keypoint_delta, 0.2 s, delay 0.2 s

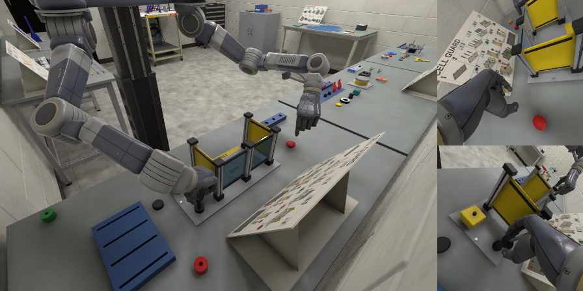R -59 486 373, -1 100 0, 55 0 84, 29, tips 14 24 124, 24 68 126, 6 68 125, -10 40 65, -21 39 58. L 302 435 639, 0 100 0, 34 0 94, 17, tips 15 -25 124, 15 -69 125, 6 -44 74, -10 -40 66, -21 -39 60. Base. Camera 568, 0 63 78, 100 0 0

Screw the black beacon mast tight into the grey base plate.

R498501499496499535507499467t503523494i498488497m500488496r500500496l500501496 L499499500498500495501500503t500500500i501500500m500500500r500500500l500500500 B500500500
